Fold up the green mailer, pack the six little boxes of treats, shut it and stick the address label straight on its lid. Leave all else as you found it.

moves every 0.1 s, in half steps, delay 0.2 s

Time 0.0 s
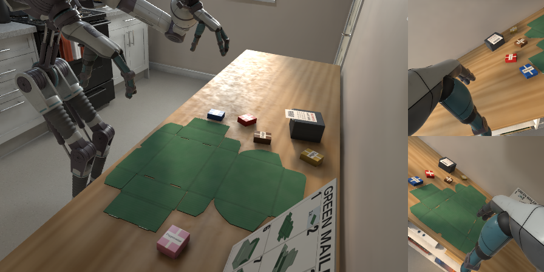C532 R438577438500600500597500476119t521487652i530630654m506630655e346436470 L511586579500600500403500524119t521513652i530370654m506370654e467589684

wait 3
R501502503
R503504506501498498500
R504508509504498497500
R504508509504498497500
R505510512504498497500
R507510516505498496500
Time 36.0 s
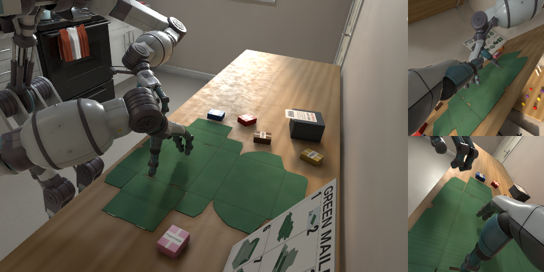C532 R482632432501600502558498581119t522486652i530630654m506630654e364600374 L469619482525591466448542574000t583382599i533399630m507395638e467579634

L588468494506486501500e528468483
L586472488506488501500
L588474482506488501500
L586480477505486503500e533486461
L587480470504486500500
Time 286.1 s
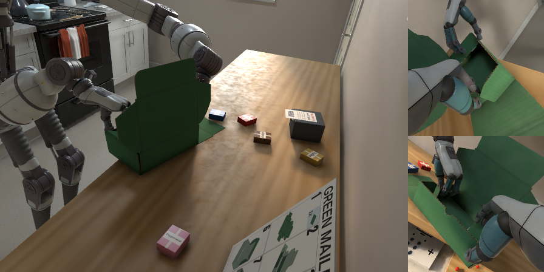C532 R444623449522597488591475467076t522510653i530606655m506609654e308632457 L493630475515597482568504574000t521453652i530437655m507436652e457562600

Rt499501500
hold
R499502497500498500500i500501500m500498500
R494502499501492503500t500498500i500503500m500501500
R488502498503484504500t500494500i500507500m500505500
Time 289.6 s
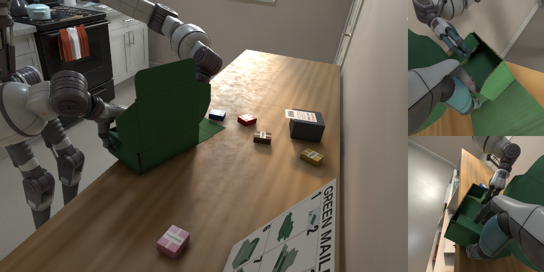C532 R446624438507599508569490572063t522523653i530601655m506610654e321604402 L493630475515597482568504574000t521453652i530437655m507436652e457562600

Rt500503500i500497500m500497500
Ri500497500
Rt500502500i500496500m500498500
Rt500502500m500498500
R501506498t500503500m500498500
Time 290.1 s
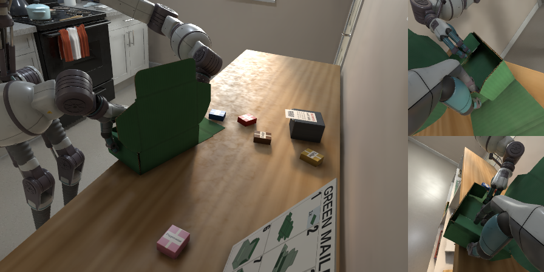C532 R447624438506600506568491573056t522526653i530599655m506607654e322603402 L493630475515597482568504574000t521453652i530437655m507436652e457562600

R499508497499500502500i500496500m500498500
R499510497i499495500
R499508497496500503500t500502500m500498500
R497508496t500502500
R498508495498500504500t500503500i500495500m500498500
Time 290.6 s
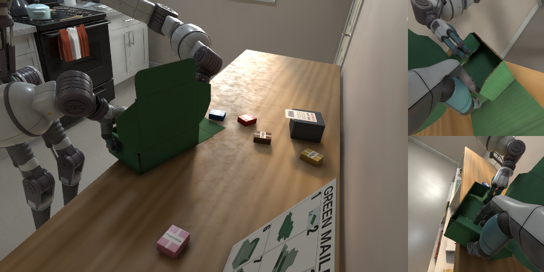C532 R447625438505600505568493573051t522528653i530597655m506604654e322603402 L493630475515597482568504574000t521453652i530437655m507436652e457562600

R498508495498500504500
R500506496t500502499i500494499m500498500
R500506496497500501500t500502499m500498500
R498506495
R499504497499500502500
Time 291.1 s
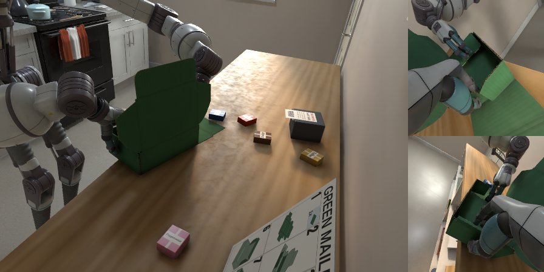C532 R446627437503600503568495573045t522532652i530594654m506601654e323603402 L493630475515597482568504574000t521453652i530437655m507436652e457562600

Ri500496500m500499500
R501500498
Rt499501500
Ri500496500m500499500
hold
Rt500501500i500495499
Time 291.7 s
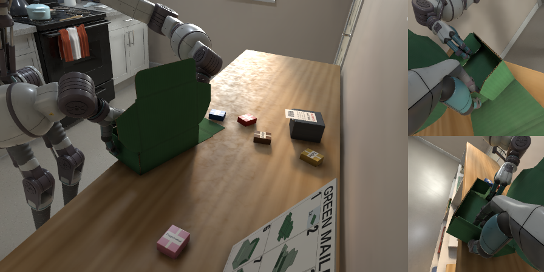C532 R446627437502600503568496573043t522533652i530593655m506599654e323603402 L493630475515597482568504574000t521453652i530437655m507436652e457562600

Rm500499500
hold
hold
Rt500501501i500495500m500490500
Ri501492501m499492502
Rm499485497
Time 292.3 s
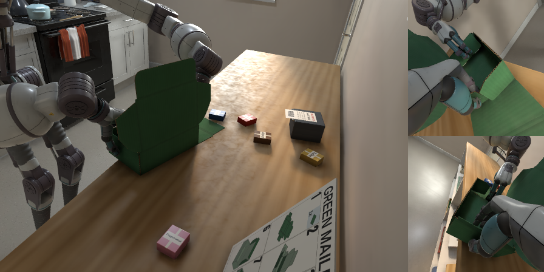C532 R446627437502600503568496573039t522534652i530592654m506596654e323603402 L493630475515597482568504574000t521453652i530437655m507436652e457562600

Rm499484494
Rm500484494
Ri500497500m501484493
Rm501485492
Rm501486492
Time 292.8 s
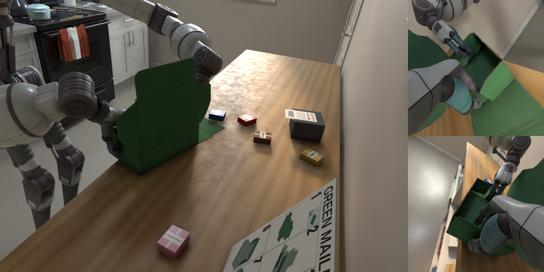C532 R446627437502600503568496573025t522535653i531584655m505577650e323603402 L493630475515597482568504574000t521453652i530437655m507436652e457562600

Rm501488495
Rt500502500
Rt500503500
Rt500505500
Rt500501500i499495499m500513508 Lt504470488
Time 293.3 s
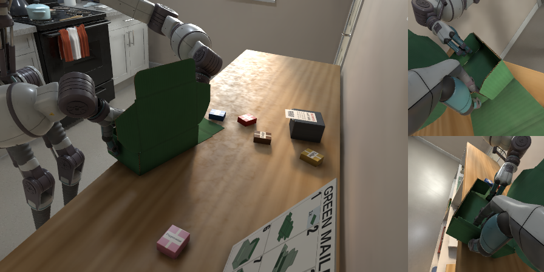C532 R446627437502600503568496573021t522534653i531583656m506567646e323603402 L493630475515597482568504573000t520453652i530437655m507435653e457562600

R499502497i499491499
R498504495497500501500
R498504495i500497500
R498502495t501514496i500493497m500497499
R498502495499500502500t502526492i500485494m500492497
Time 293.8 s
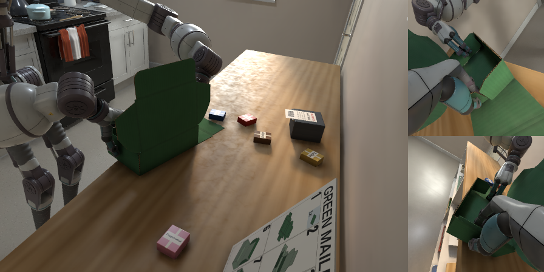C532 R446627436502600502568497573023t522535654i530577655m506580654e323602401 L493630475515597482568504573000t520453653i530437655m507435653e457562600

R498502495t503533488i499479491m500490496
Rt503528489
Rt503525490i499480492m501493497
R504500502t503523491
hold
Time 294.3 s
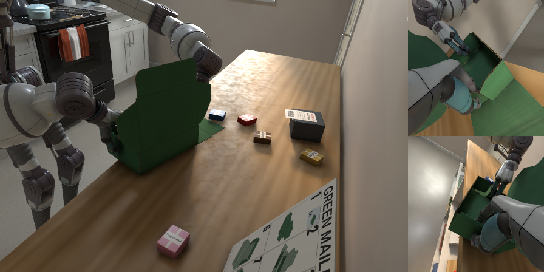C532 R445627435501600501568498573007t522547651i529573653m506575652e322602400 L493630475515597482568504574000t520453653i530437655m507436652e457562600

R504504502500498500500
R504508502
R504508502
R503508504499500502500
R504512505
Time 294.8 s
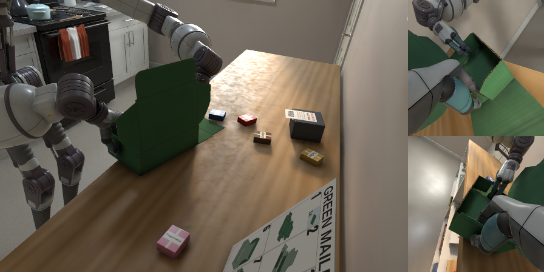C532 R445628434501600501568499574006t521547651i528573653m507574652e322602401 L493630475515597482568504574000t520453653i530437655m507436653e457562600

R504516505
R504518502
R504520502499498502500
Rt503524490i501483493
R504520505
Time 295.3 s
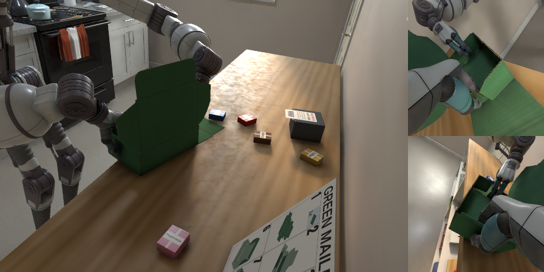C532 R445629434501600500567500574005t522547651i528572653m507573651e323602401 L493630475515597482568504574000t520453653i530437655m507436652e457562600

hold
hold
R504514502 Lt502484495i499512496m500505498
R504510502 Lt500499500i500501500m500501500
R504508500 Lt500501500i500499500m500499500
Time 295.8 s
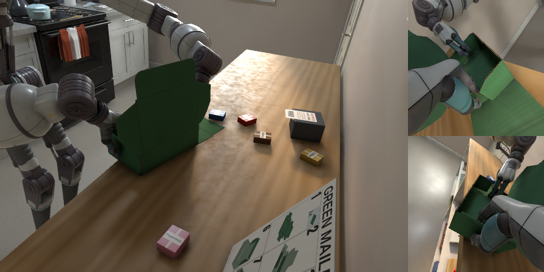C532 R445629434500600500567500574004t522548650i530571653m507573651e323602400 L493630475515597482568504574000t520453653i530437655m507436653e457562600

R503504499 L502502501
L502484505t501499499i500497500m500499500
L500462509t501499499i500493502m500498500
R502504501 L498448512t501502499i500497498m500495500
L497450514t501506499i500489497m500490501
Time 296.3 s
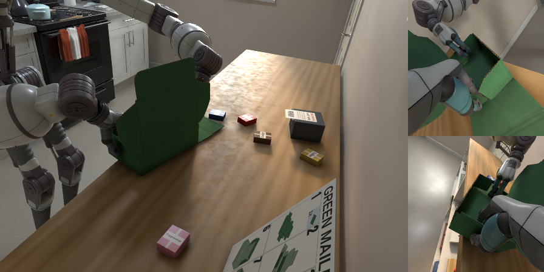C532 R445628434500600500567500574004t522547650i530572653m507573652e323602400 L493626476514597482568504574002t520457653i530436655m507434653e458560602

Rt503524490i499481493m500493498 L498454512t501510500i500484499m499487501
L498456512t501511500i500482501m499487501e506474517
L498454512t500511501i500486502m499487501
L498458512i500492501
L497474505t500503500
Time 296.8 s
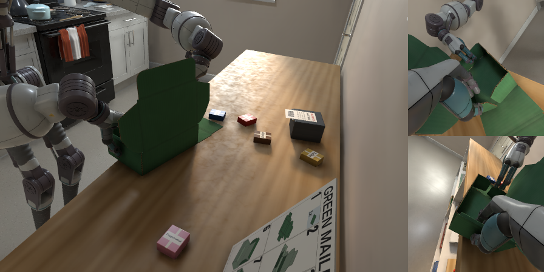C532 R445628434500600500567500574004t522548650i530571654m507573652e323602400 L492613480515597482568503574033t521470653i530416654m506416654e459554607

Lm500499500
L500502500
L502502501
hold
hold
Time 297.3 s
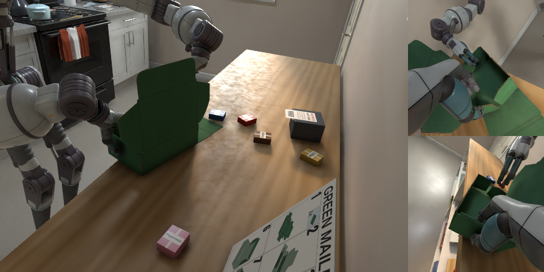C532 R445628434500600500567500574004t522548650i530571654m507573652e323602400 L491609481514597482568504574040t521472653i530412655m506412654e459553608

hold
L499504502
hold
L500502500
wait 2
R496504495500498500500 L480490523494494503500t500503501i500496500m500497500
R493504492500496500500 L461478547485486506500t500507501i500492500m500493500
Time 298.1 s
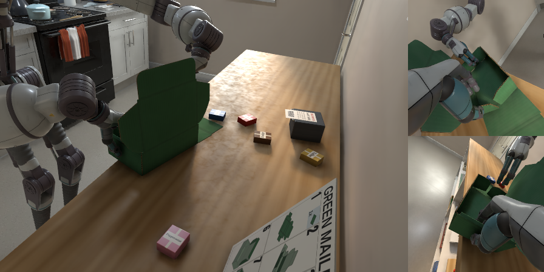C532 R445628434500600500567500574004t522548650i530571654m507573652e323602400 L491610481514597482568504574040t521472653i530412655m506412654e459553608

R491504488500494500500 L454480564482482508500t500510500i500490500m500490500e460502606
R492504486499494502500 L453488568482484508500t500511500i500490500m500489500
R494504483499492502500 L456498567482484508500t501511500i500490500m500490500
R494504481500490500500 L459506566481484510500t501511500i500489500m500490500
R496504482502488501500 L462512568481484510500t500511500i500489500m500490500
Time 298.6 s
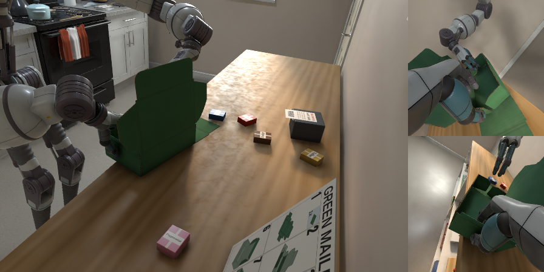C532 R444628431500600500564500577003t522548650i530571654m507573652e322600399 L481605494512595471557517580064t521484653i530400655m506399655e448554634

R496504482499486502500 L463514571482484508500t500511500i500489500m500489500
R500504484499486502500 L465518572482484508500t500511500i500490500m500489500e433490589
R501504485500484500500 L466520570482484508500t500511500i500490500m500489500
R503504486500484500500 L467522569482484508500t500510499i500493500m500489500
R505504487499482502500 L467528569482484508500t500510498i500493499m500490500
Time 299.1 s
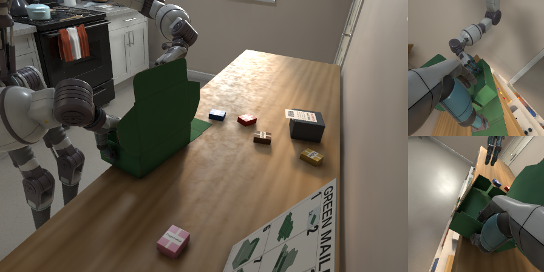C532 R443628427501600500554499584003t522548650i530571654m507573652e324597397 L471608512511590458542534584100t521502654i530382655m506382655e431553658

R508504490499482502500 L471530569482484508500i500493498
R510504494499482502500 L473532565484486509500
R510504499499484502500 L476532560484486507500m500499500e447482546
R513502501499486502500 L478534556484486507500
R512502502500488500500 L483532548487488507500
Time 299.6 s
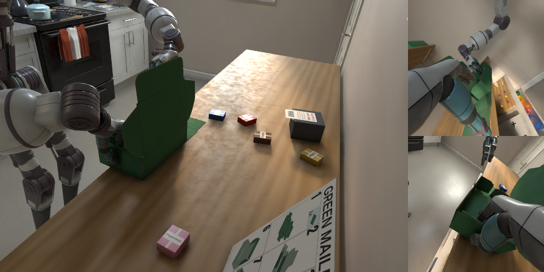C532 R445628424500600500541500591003t523548650i530571654m507572652e330596396 L463615530511583446527550582119t521514652i530371653m506370655e414549674

R511502504500490500500 L486528538491490504500
R510504503500492500500 L488522530492492502500
R510504503499492502500 L488522525491494504500
R507504504499492502500 L488524525491494504500e466518511
R509504505500494500500 L493526526494492503500e458530511
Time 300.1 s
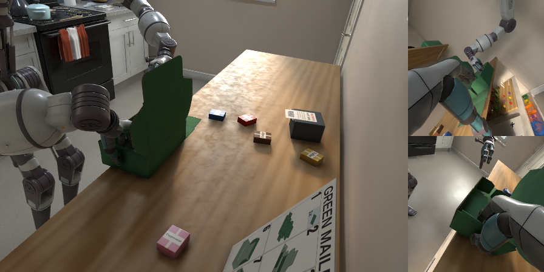C532 R447628425500600501532499595003t523548651i530571654m507572652e335595396 L459621540514578439517559579119t521514652i530370653m506370655e404549680

R511504506498494499500 L493526526494492503500e451540510
R510504508498494499500 L491528525491492504500e448542508
R510504508500494500500 L491528525491492504500e447542505
R511504509500492500500 L492540527488490505500e436556501
R514504512499492502500 L491560534487486507500e417580493
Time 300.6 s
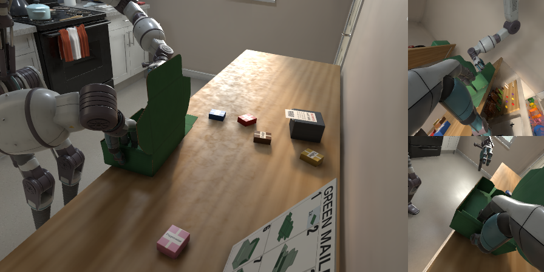C532 R450628426501600500526500596003t523548651i530571654m507571652e338594397 L456628548515573433508567574119t521514652i530370653m506370655e391559683

R516502516499492502500 L494572531484482507500e403602476
R516502516500494500500 L500576521482482508500e402616458
R511504509500496500500 L509578505482482508500e411622437
L513580489484484507500e423622421
L519572474484484507500e433618406
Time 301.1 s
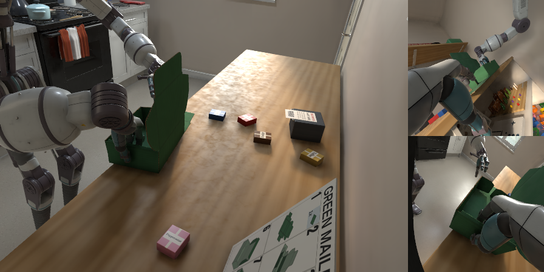C532 R453629429500600500521500598003t523548651i530571654m507572652e344594399 L455644554520564426495576565119t521514652i530370653m506370655e367586674

Rt501523491i499481492 L524570465484482507500e442610397
L517548473490486506500e463574422
L508520486496494503500
hold
hold
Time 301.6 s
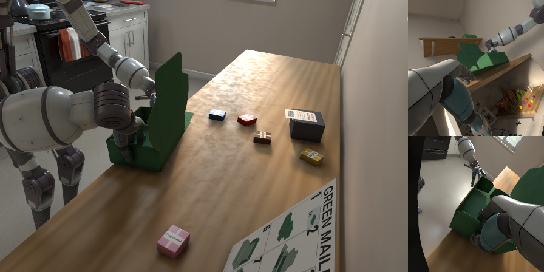C532 R453628429500600500521500598003t523548651i531571654m507572652e344594399 L460660548527555421482583552119t521514652i530370653m506370655e355608654

hold
hold
hold
L502498501
hold
hold
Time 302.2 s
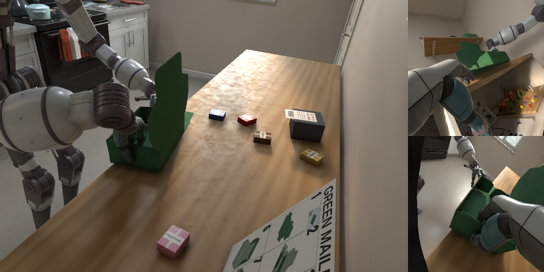C532 R453628429500600500521500598003t523548651i531571654m507572652e344594399 L460660548527556421482583553119t521514652i530370653m506370655e355608654

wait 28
Rt500512496i499490496m500497499
Rt501500500i500499500m500499500
Rt500499500i500501500m500501500
hold
Rt500500499i500501500m500501500
Rm500501500
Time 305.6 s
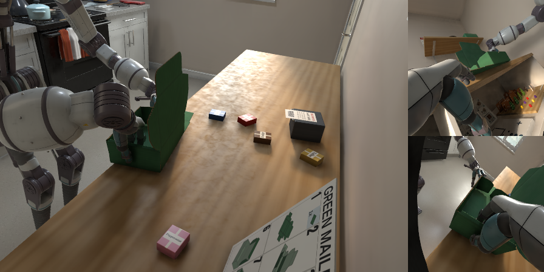C532 R453629430500600500521500598007t523545651i531573654m507573652e344594399 L460660548527556421482583553119t521514652i530370653m506370655e355608655

R500500500t500495500i500505500m500505500
Rt499488502i500511500m500512501
Rt499482502i499515500m500516502
Rt499482501i499517499m499516501
Ri499516499m499510501
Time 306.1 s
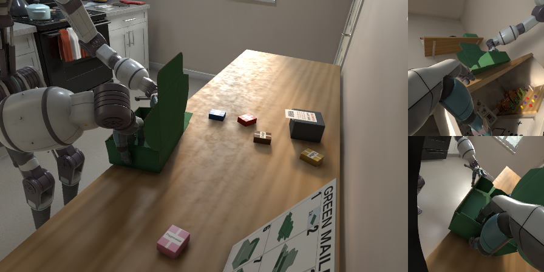C532 R453629430500600500521500598031t522534653i530585654m506585654e344594399 L460660548527556421482583553119t521514652i530370653m506370655e355608655

Rt500495500i499511499
Ri500500501
Ri500494501
Ri501493501
hold
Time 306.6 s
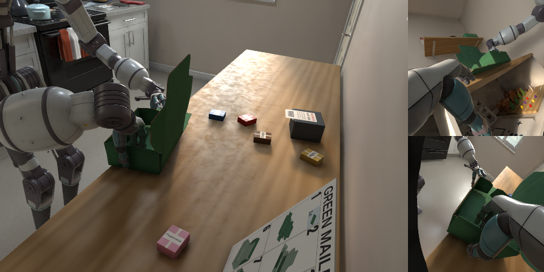C532 R453629429500600500521500598053t521522653i529597654m506595654e344594399 L460660548527556421482583553119t521514652i530370653m506370655e355608655

R500492500
R499476502m500499500
R500464504m500498500
R499460506i500498500
R497462505
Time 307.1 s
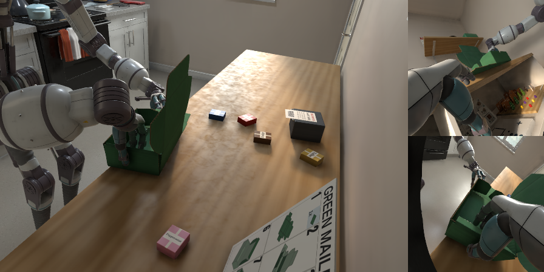C532 R453624430500600500521500598051t521522653i530594655m506595654e344593398 L460660548527556421482583553119t521514652i530370653m506370655e355608655

R497460505t500505500i500497500
R498468504t500509499i500495499m500498499
Rt500507499i500497499
R500498500t500504500i500497500m500497500
Rt500500501i500499500
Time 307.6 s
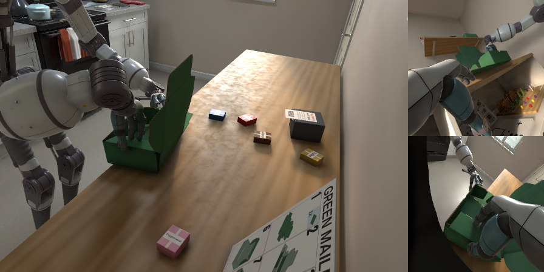C532 R453616431500600500521500598042t521528652i530588654m506592654e346591397 L460660548527556421482583553119t521514652i530370653m506370655e355608655

hold
Rm500499500
Rm500499500
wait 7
Rt500499500
hold
hold
Rt500496500i500505501m500503501
hold
Rt500499500i500502500m500501500
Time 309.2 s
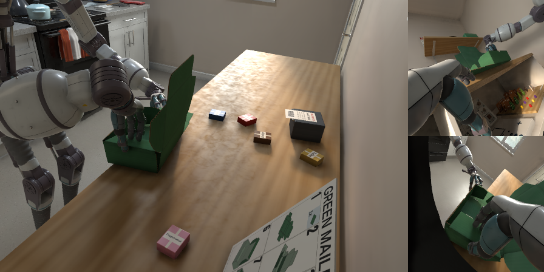C532 R453616431500600500521500598041t521527653i530588654m506590654e346591397 L460660548527556421482583553119t521514652i530370653m506370655e355608655

Rt500498500i500502500m500502500
Rt500499500m500503500
hold
hold
Rm501500500
Rm500499500
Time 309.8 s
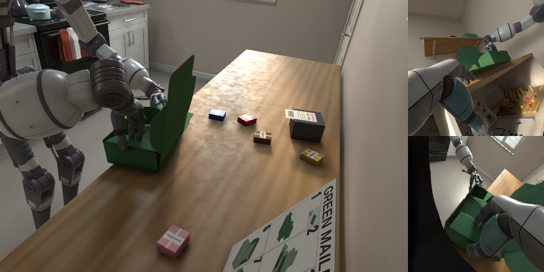C532 R453616431500600500521500598050t521523653i530593655m506593655e346591397 L460660548527556421482583553119t521514652i530370653m506370655e355608655

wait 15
Rm501499499
hold
hold
hold
Rm499501501
hold
hold
hold
hold
hold
hold
hold
hold
hold
hold
R503506495500502500500 L493470517506508497500t500493502i500507502m500502500e496484520
R506512489500504500500 L487440532513514493500t500490502i500510502m500505500e492470539
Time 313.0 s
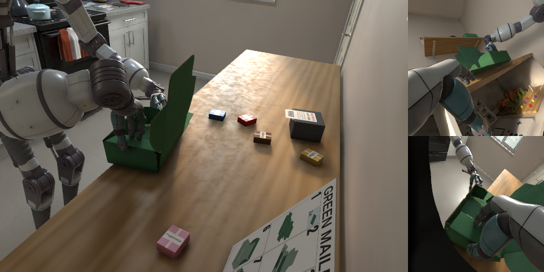C532 R453616431500600500521500598050t521523653i530593655m506593654e346591397 L460660548527556421482583553119t521514652i530370653m506370655e355608655

R506520489 L489420528516518493500t500492501i500508501e503458548
R507526492 L492418514515518494500t500496500i500504500m500504500
R511528497 L503414495515518494500t500497500i500503500m500504500
R513528501 L505424482515518494500t500496500i500504500m500504500e560440549
R509518500m501500500 L506450485t500496500m500504500
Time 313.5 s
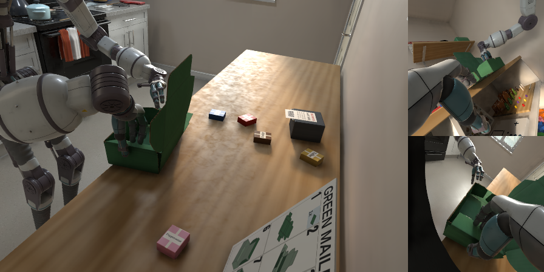C532 R454620429500600501522499598050t521523653i530593655m506594655e346592398 L457643553520564425494577564105t521504653i530381655m506376655e359596667

L503482495501504498500t500496500i500503500m500504500
Lt500496500i500503500m500505500
Rm500499500 L497500501t500496500i500503500m500505500
L500500500500500500500t500497500i500503500m500505500
Lt500497500i500503500m500505500
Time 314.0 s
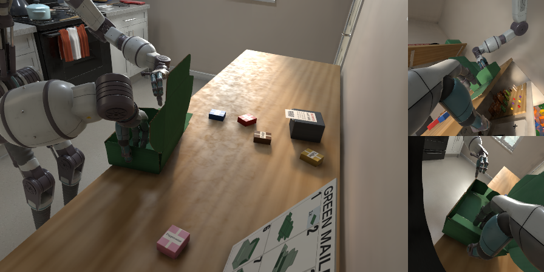C532 R455623429500600500522500597050t521523653i530593655m506594655e346593398 L458635551517567428500573568093t522498654i530386655m506383655e364591670

R503500499m499499500 Lt500497500i500503500m500505500
Lt500497500i500503500m500505500
Lt500497500i500504500m500505500
Lt500497500m500505500
R500500500 Lt500497500i500504500m500505500
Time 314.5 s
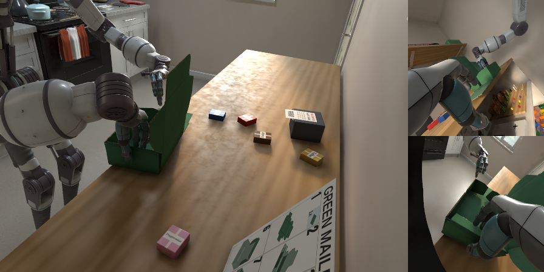C532 R456623429500600500522500597050t521523653i530593655m506594655e347592398 L458635551517567428500573568082t522493654i530391655m506391655e365591671

Lt500497500i500504500m500505500
Lt500497500i500504500m500505500
Lt500496500i500504500m500505500
Rm500499499 Li500504500m500505500
Lt500496500i500504500m500505500
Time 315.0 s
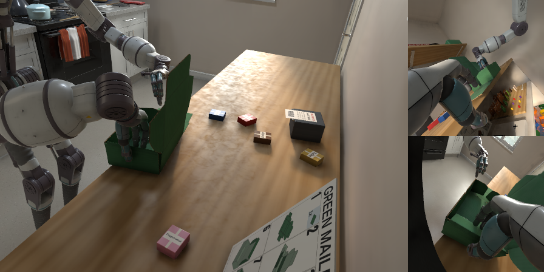C532 R456623429500600500522500597050t521523653i530593655m505593655e347592398 L458635551517567428500573568070t522489654i530397655m506399655e365591670

Lt500496500i500505500m500505500
Lt500496500i500505500m500506500
R500502500m501499500 L499496497500502500500t500496500i500506500m500506500
R505510503 L503470479506508497500t500496500i500506500m500506500
R511518504 L509442459513514493500t500496500i500506500m500506500e573452522
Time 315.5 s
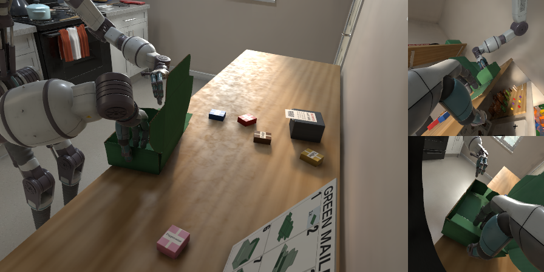C532 R456623429500600500522500597050t521523653i530593655m506593654e347592398 L458635551517567428500573568057t522483653i530404655m506407655e365591671

R514522503m500500501 L514430446516516493500t500495500i500506500m500506500
R512524500 L511436438516518493500t500495500i500506500m500506500
R507522499 L510444432516518493500t500495500i500506500m500506500
R504514500 L509446430516518493500t500495500i500506500m500506500
R503508499m499500500 L508452427515518494500t500494500i500506500m500506500e584496464
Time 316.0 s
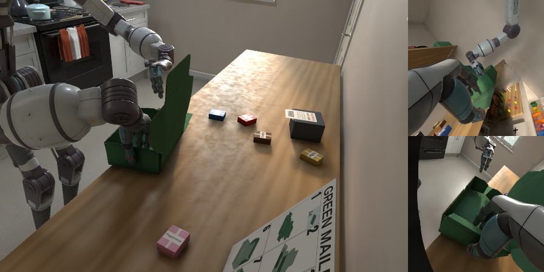C532 R458628430500600500522500598050t521523653i530593655m506593655e349593400 L460619536511575435516563576038t522475654i529415655m506418655e387580673

L506460430515516494500t500494500i500506500m500506500e572512453
L504476455509510496500t500494500i500507500m500506500
Lt500494500i500507500m500506500
Lt500494500i500507500m500506500
Lt499494500i500507500m500506500
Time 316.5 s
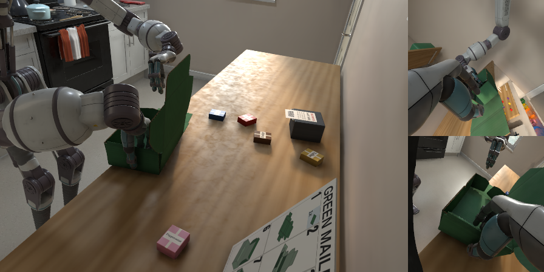C532 R459629430500600500522500598050t521523653i530593655m505593655e349594401 L462611523508581442527554580022t522468654i529424655m506427655e402580665

Lt499494499i500507499m500506499
L501500498t500494499i500506499
Rm501500500 L500500496t500494500
L500500496
Lt500496500
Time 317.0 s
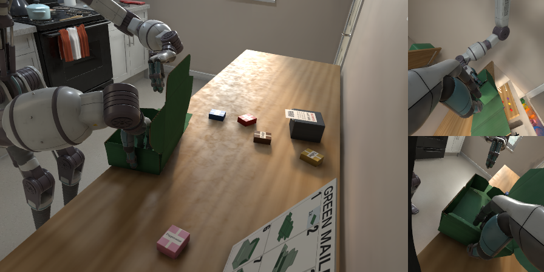C532 R459629430500600500522500597050t521523653i530593655m505593655e349594401 L462611523508581442527554580003t521458653i529435654m506435654e402580665

Lt500494500
Rm500500499
Lt500495500
Rt502512500i500492501m499491501 Lt501493497i500505498m500503499
Ri501486499m499487499 Lt502481493i500513495m500506497
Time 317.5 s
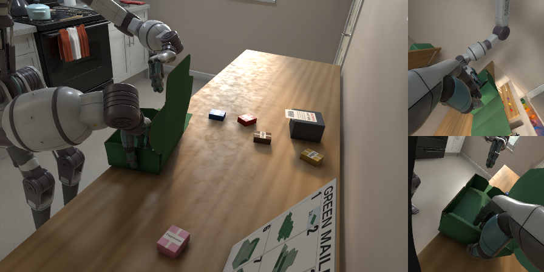C532 R459629430500600500522500597050t521523653i530593655m506593654e349594401 L462611523508581442527554579000t521452654i529435655m506435654e402580665

Rt502514500i502484497m499486497 Lt504471487i499520491m500509495
Rt502516499i502483496m500484494 Lt504469486i499522490m501509496
Rt502517497i500483495m501484493 Li497521490
Ri498485495m501487495 Lm501506497
Rt499504498m501488496
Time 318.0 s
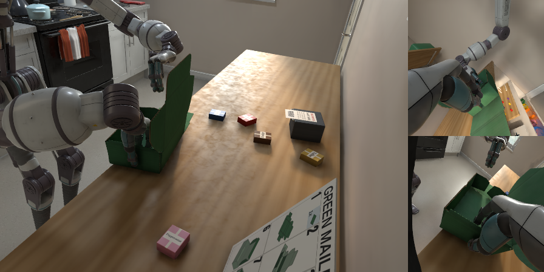C532 R459629430500600500522500597015t524539654i533574653m505574650e349594401 L462611523508581442527554580000t521446652i530436654m506441652e402580665

Rt498497499m501490498
hold
hold
Rt498497501m501490495
Rm501487492 L501492482503504499500
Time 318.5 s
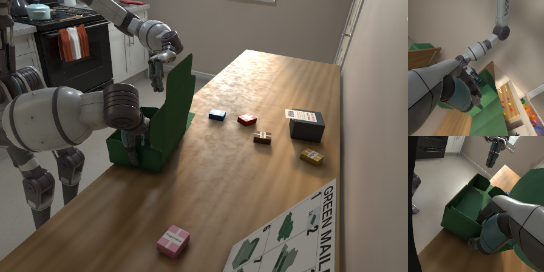C532 R459629430500600500522500598007t523536653i531564649m506563648e349594401 L462611523508581442527554579000t521447652i529436654m507441652e402580665

Rt498499501i500496498m500486490 L503480449509512496500
Rt498502501m501488491 L504476422516516493500
Rt499506500m501492492 L504478413517518494500
Rt500511500m500497496 L500484413516518493500
L497486414516518493500
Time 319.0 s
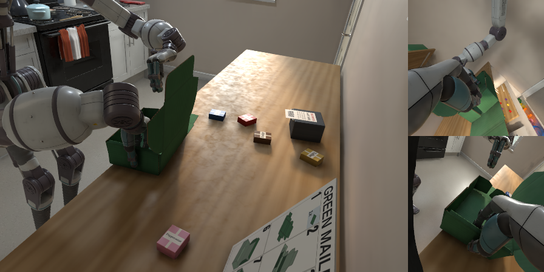C532 R459629430500600500522500598008t521528655i531560647m507553642e349594401 L462607509505586449537546581000t521447652i529436654m507441652e416583652

L490490415513512493500e562508416
L484492413509502496500
L476494411505494498500
L472494409504492497500
L474494410504492497500
